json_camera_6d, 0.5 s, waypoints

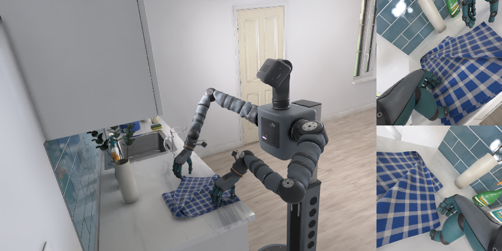R -16 267 1219, 12 94 32, -76 30 -58, 48, tips 15 16 124, 21 78 125, 4 78 125, -12 79 121, -28 81 109. L 162 330 1012, 8 95 32, 98 -13 14, 61, tips 15 -11 124, 21 -87 126, 4 -87 125, -13 -87 122, -27 -87 109. Camera 673, -13 -94 -32
{"right": {"position": [-0.016, 0.267, 1.219], "rotation": [0.638, 0.167, -0.751, -0.759, 0.295, -0.580], "gripper": 0.048, "thumb": [0.015, 0.016, 0.124], "index": [0.021, 0.078, 0.125], "middle": [0.004, 0.078, 0.125], "ring": [-0.012, 0.079, 0.121], "little": [-0.028, 0.081, 0.109]}, "left": {"position": [0.162, 0.330, 1.012], "rotation": [-0.172, -0.299, 0.939, 0.981, -0.133, 0.138], "gripper": 0.061, "thumb": [0.015, -0.011, 0.124], "index": [0.021, -0.087, 0.126], "middle": [0.004, -0.087, 0.125], "ring": [-0.013, -0.087, 0.122], "little": [-0.027, -0.087, 0.109]}}

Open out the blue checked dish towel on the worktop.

{"right": {"position": [-0.016, 0.268, 1.219], "rotation": [0.638, 0.168, -0.752, -0.760, 0.295, -0.579], "gripper": 0.048, "thumb": [0.015, 0.016, 0.125], "index": [0.021, 0.078, 0.125], "middle": [0.004, 0.078, 0.125], "ring": [-0.013, 0.079, 0.121], "little": [-0.028, 0.082, 0.109]}, "left": {"position": [0.168, 0.331, 1.013], "rotation": [-0.174, -0.297, 0.939, 0.981, -0.134, 0.139], "gripper": 0.073, "thumb": [0.016, 0.001, 0.124], "index": [0.021, -0.087, 0.126], "middle": [0.004, -0.087, 0.125], "ring": [-0.013, -0.088, 0.122], "little": [-0.027, -0.089, 0.109]}}
